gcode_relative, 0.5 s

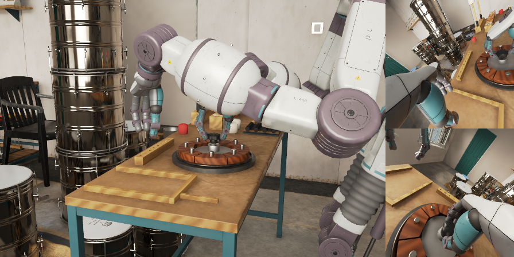R 468 99 91, 0 1 -100, 100 10 0, 37, tips 21 29 153, 35 86 154, 9 88 154. L 571 385 165, 0 0 -100, -76 64 0, 57, tips 21 -19 153, 34 -96 155, 9 -97 155. Camera 103 1283 390, 34 -91 -22, -94 -35 1

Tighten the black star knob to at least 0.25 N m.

T1 G91 G1 X0.9 Y1.3 Z-0.2 A-0.1 B0.3 C-29.7 S22.6
T2 G91 G1 X0.0 Y0.1 Z0.0 A0.0 B0.0 C0.0 S56.5
